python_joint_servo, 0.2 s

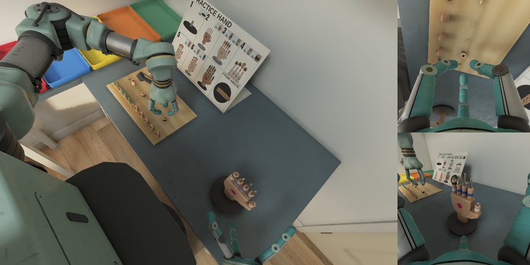R joints -26 42 -11 141 48 -12 109, 357 -145 164, 76 64 0, 56 -66 -50, 142, tips 0 -109 127, 96 55 129, -96 55 129. L joints 73 59 -83 117 -135 105 73, 420 294 87, 0 0 -100, 67 75 0, 27, tips 0 22 147, 18 -11 146, -18 -10 147. Torso joints 360. Base. Camera 199 -54 690, 38 29 -88, 75 -65 11
right.servo_j([-0.458, 0.728, -0.185, 2.454, 0.842, -0.205, 1.896])
right.gripper.move(0.142)
right.move_thumb(0.000, -0.109, 0.127)
right.move_index(0.096, 0.055, 0.129)
right.move_middle(-0.096, 0.055, 0.129)
left.servo_j([1.272, 1.028, -1.449, 2.048, -2.351, 1.837, 1.276])
left.gripper.move(0.027)
left.move_thumb(0.000, 0.022, 0.147)
left.move_index(0.018, -0.011, 0.146)
left.move_middle(-0.018, -0.010, 0.147)
torso.move(0.360)
base.move(0.000, 0.000, 0.000)

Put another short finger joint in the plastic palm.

right.move_index(0.095, 0.055, 0.129)
right.move_middle(-0.095, 0.055, 0.129)
left.servo_j([1.212, 1.030, -1.455, 2.020, -2.372, 1.775, 1.283])
left.gripper.move(0.026)
